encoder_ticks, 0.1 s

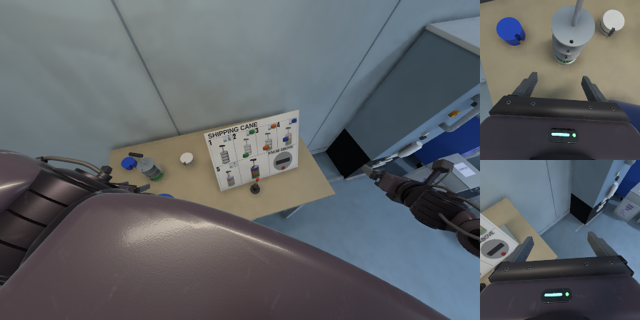R joints -24 71 9 125 -30 -36 88, 512 -337 265, 77 0 -64, 0 -100 0, 110. L joints 2 104 -99 109 41 -11 98, 189 545 90, 54 15 -83, 26 -96 0, 89. Torso joints 806. Base. Camera 115 26 751, 47 19 -86, 37 -93 0
1771,2851,2149,3470,1711,1633,3046,110,2075,3230,919,3283,2512,1928,3162,89,806,0,0,2048

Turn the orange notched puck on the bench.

1770,2851,2151,3470,1711,1634,3046,110,2075,3230,918,3283,2512,1928,3162,89,806,0,-1,2053
